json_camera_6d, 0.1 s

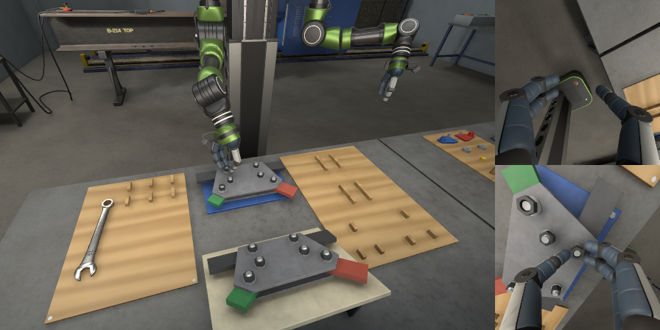R -66 3 749, -6 79 61, -73 -45 51, 19, tips 0 -19 145, 12 19 146, -12 14 145. L 577 -295 982, -4 77 64, -30 60 -74, 55, tips 0 37 146, 12 -35 146, -12 -36 146. Base. Camera 537, 4 -77 -63
{"right": {"position": [-0.066, 0.003, 0.749], "rotation": [-0.680, 0.415, -0.605, -0.731, -0.448, 0.515], "gripper": 0.019, "thumb": [0.000, -0.019, 0.145], "index": [0.012, 0.019, 0.146], "middle": [-0.012, 0.014, 0.145]}, "left": {"position": [0.577, -0.295, 0.982], "rotation": [0.952, 0.223, -0.210, -0.303, 0.599, -0.741], "gripper": 0.055, "thumb": [0.000, 0.037, 0.146], "index": [0.012, -0.035, 0.146], "middle": [-0.012, -0.036, 0.146]}, "base": [0.000, 0.000, 0.000]}

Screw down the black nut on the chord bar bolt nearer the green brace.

{"right": {"position": [-0.065, 0.004, 0.748], "rotation": [-0.146, 0.579, -0.802, -0.988, -0.133, 0.083], "gripper": 0.028, "thumb": [0.000, -0.023, 0.145], "index": [0.012, 0.021, 0.146], "middle": [-0.012, 0.021, 0.146]}, "left": {"position": [0.577, -0.294, 0.982], "rotation": [0.952, 0.222, -0.210, -0.303, 0.598, -0.742], "gripper": 0.055, "thumb": [0.000, 0.037, 0.146], "index": [0.012, -0.035, 0.146], "middle": [-0.012, -0.036, 0.146]}, "base": [0.000, 0.000, 0.000]}
